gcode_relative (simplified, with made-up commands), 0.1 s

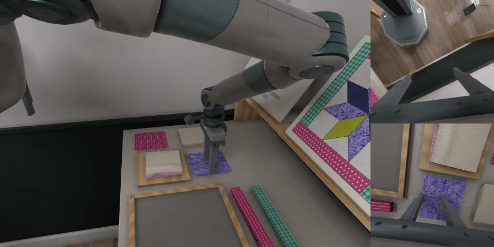R 471 -424 27, 0 1 -100, 93 36 0, 54. L 443 276 194, 0 0 -100, 0 100 0, 128. Base. Camera -222 -438 598, 85 13 -51, 15 -99 1

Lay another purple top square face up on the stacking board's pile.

G4 P0
